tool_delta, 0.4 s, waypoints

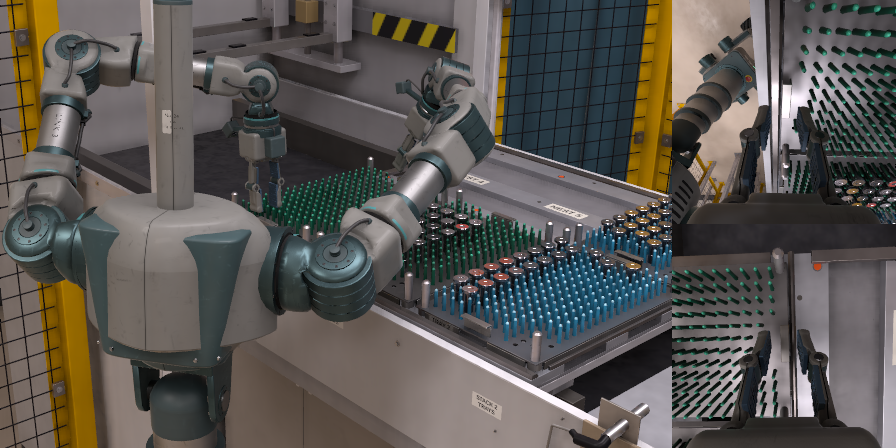R 151 642 1967, -31 88 36, 76 0 65, 30. L -122 644 1732, 4 100 -5, 76 0 65, 30. Base. Camera 720, 0 37 93, 100 -1 0

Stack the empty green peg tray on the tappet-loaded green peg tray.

R481500540499500500500 L503502543500499499500 B500500500
